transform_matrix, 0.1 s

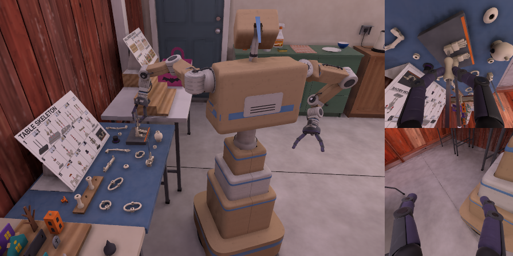R -113 -325 54, -65 56 -51, 74 62 -26, 126, tips 0 -74 146, 0 74 147. L 361 547 106, -34 31 -89, -64 -77 -2, 9, tips 0 13 145, 0 -13 146. Base. Camera -1024 586 881, 82 -23 -53, -27 -96 -1
right matrix: -0.170 0.741 -0.650 -0.113 0.546 0.620 0.563 -0.325 0.820 -0.259 -0.510 0.054; gripper: 0.126; thumb: 0.000 -0.074 0.146; index: 0.000 0.074 0.147
left matrix: 0.692 -0.636 -0.342 0.361 -0.558 -0.771 0.307 0.547 -0.458 -0.022 -0.888 0.106; gripper: 0.009; thumb: 0.000 0.013 0.145; index: 0.000 -0.013 0.146
base: 0.000 0.000 0.000

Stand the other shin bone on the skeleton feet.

left matrix: 0.693 -0.638 -0.337 0.362 -0.559 -0.770 0.307 0.547 -0.455 -0.024 -0.890 0.086; gripper: 0.000; thumb: 0.000 0.001 0.140; index: 0.000 0.005 0.138
